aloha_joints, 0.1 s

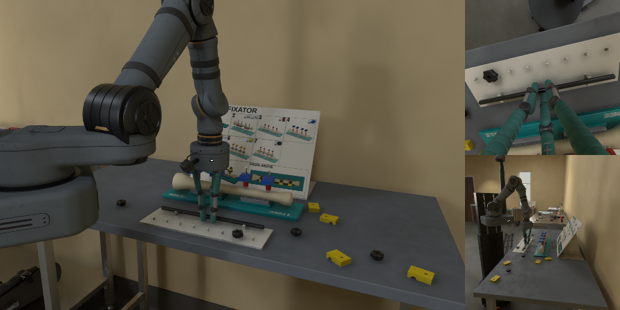R joints 15 -51 37 129 -4 16 -40, 445 130 872, 0 0 -100, -95 31 0, 17. Torso joints 799. Base. Camera 109 -679 1273, 43 87 -26, 90 -44 2
[0.259, -0.889, 0.640, 2.259, -0.070, 0.282, -0.701, 0.14, 0.799, 0.000, 0.000, 0.000]

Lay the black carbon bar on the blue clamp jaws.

[0.256, -0.886, 0.607, 2.264, -0.078, 0.314, -0.709, 0.07, 0.799, 0.000, 0.000, 0.000]
